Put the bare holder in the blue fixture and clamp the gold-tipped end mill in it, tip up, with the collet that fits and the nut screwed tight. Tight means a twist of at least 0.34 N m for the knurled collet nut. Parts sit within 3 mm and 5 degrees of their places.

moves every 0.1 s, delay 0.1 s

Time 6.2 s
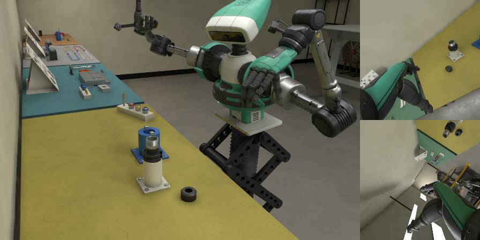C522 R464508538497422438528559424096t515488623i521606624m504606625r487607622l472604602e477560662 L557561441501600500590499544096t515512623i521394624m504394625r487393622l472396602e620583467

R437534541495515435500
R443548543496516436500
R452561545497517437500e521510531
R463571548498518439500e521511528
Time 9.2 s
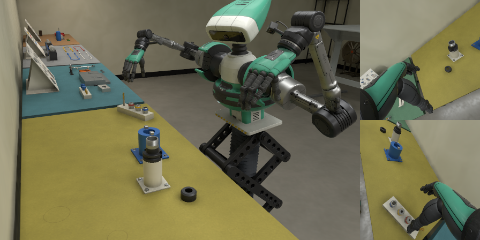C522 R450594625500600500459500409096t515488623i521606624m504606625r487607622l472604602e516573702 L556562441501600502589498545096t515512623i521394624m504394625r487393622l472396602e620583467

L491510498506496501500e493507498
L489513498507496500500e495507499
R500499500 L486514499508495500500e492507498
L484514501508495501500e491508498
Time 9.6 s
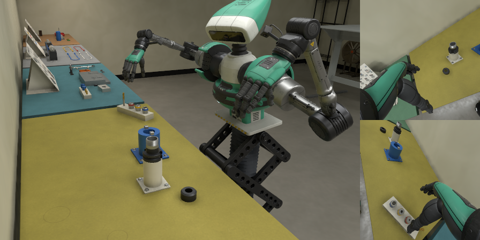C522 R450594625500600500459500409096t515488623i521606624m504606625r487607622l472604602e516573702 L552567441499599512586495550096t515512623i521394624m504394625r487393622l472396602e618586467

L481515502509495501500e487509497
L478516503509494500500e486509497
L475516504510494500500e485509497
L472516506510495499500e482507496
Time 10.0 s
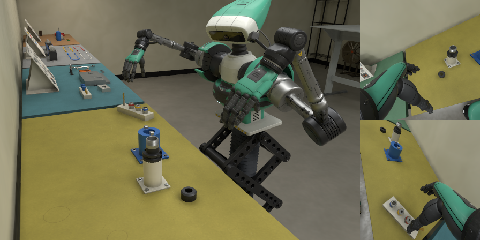C522 R450594625500600500459500409096t515488623i521606624m504606625r487607622l472604602e516573702 L543574442498597524582488556096t515512623i521394624m504394625r487393622l472396602e613589466

L469515508509495499500e480506496
L466515511508495498500e478506496
L464513514508495498500e476504496
L462511517507495497500e474502496
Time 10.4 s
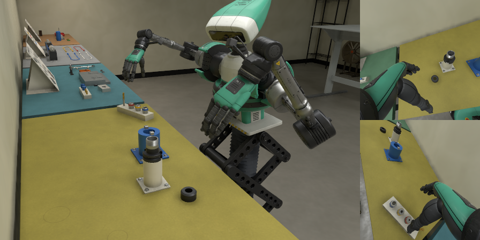C522 R450594625500600500459500409096t515488623i521606624m504606625r487607622l472604602e516573702 L530580447498593536577478559096t515512623i521394624m504394625r487393622l472396602e605591464

L461509518506494497500
L461508521505495496500e473496497
L462507522503495495500e473493497
L463504524501495495500e473490498
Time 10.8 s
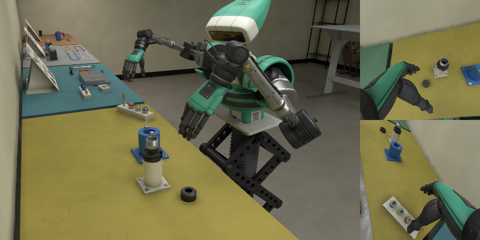C522 R450594625500600500459500409096t515488623i521606624m504606625r487607622l472604602e516573702 L515583455500590544572469563096t515512623i521394624m504394625r487393622l472396602e594591463

L464503524499494495500e474487498
L466501524498494496500e475484499
L468501522497493496500e476483500
L471499521495493496500e478479501
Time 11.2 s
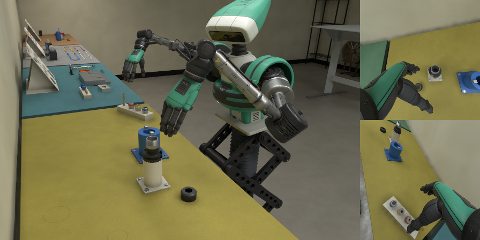C522 R450594625500600500459500409096t515488623i521606624m504606625r487607622l472604602e516573702 L500585465503591542564465569096t515512623i521394624m504394625r487393622l472396602e583586462

L474499519493492496500e481476501
L478498516492492496500e482477502
L481498513491491497500e484477503
L483497510491491498500e485476504
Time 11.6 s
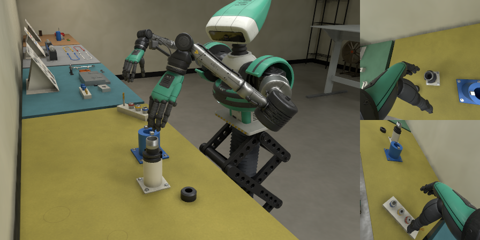C522 R450594625500600500459500409096t515488623i521606624m504606625r487607622l472604602e516573702 L490584471505594533553469579096t515512623i521394624m504394625r487393622l472396602e574577462

L486496506490491498500e489476504
L489496503490491499500e489476505
L491494501490491500500e492477505
L492494499490492500500e494478505
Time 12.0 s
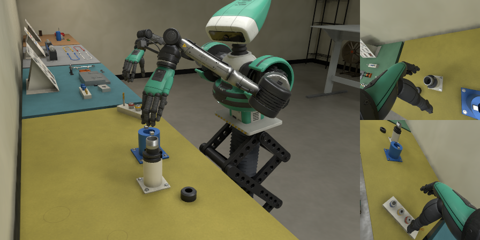C522 R450594625500600500459500409096t515488623i521606624m504606625r487607622l472604602e516573702 L485583473504597522543479588096t515512623i521394624m504394625r487393622l472396602e569567464

L495495497491492500500e494480505
L496494496492493501500e497483504
L497494496493493501500e498485505
L498495495493494501500e499486504
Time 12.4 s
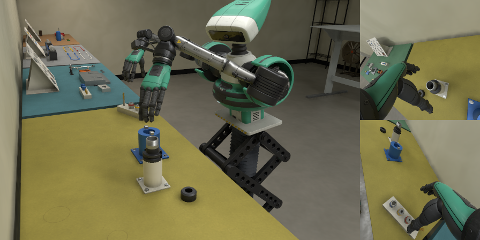C522 R449594625500600500459500409096t515488623i521606624m504606625r487607622l472604602e516573702 L482581471501600508532492594096t515512623i521394624m504394625r487393622l472396602e567559466

L499496495494495500500e500490503
L499495496496497501500e499490503
L500497498497498500500
hold
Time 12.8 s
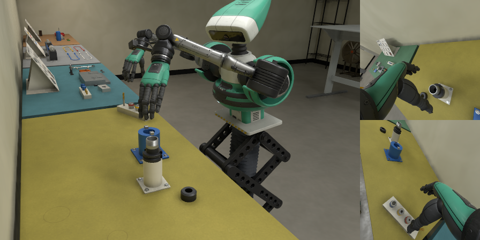C522 R449594625500600500459500409096t515488623i521606624m504606625r487607622l472604602e516573702 L481579469500600501526499597096t515512623i521394624m504394625r487393622l472396602e567554468

L501500499499499500500
L500500499
hold
hold
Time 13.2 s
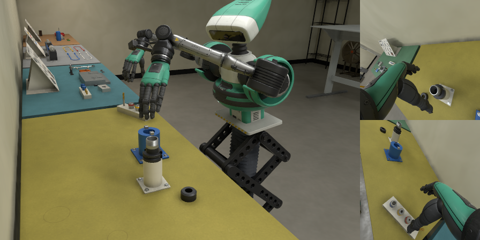C522 R450594625500600500459500409096t515488623i521606624m504606625r487607622l472604602e516573702 L482579469500600500525500597096t515512623i521394624m504394625r487393622l472396602e567553468

R500515500t500503501i500497501m500496500r500496500l500497502 L500519500t500497501i500503501m500504500r500504500l500503502
R500531500t500509501i500491501m500490500r500491500l500493504 L500539500t500496501i500505501m500505500r500505500
R500540500t500505501i500497501m500499500r500494500l500496502 L500551500t500495501m500505500r500505500l500503502
R500539499t500520503i500490502m500494500r500494500l500496502 L500550500t500495500i500506500m500505500r500505500l500504502e504516495
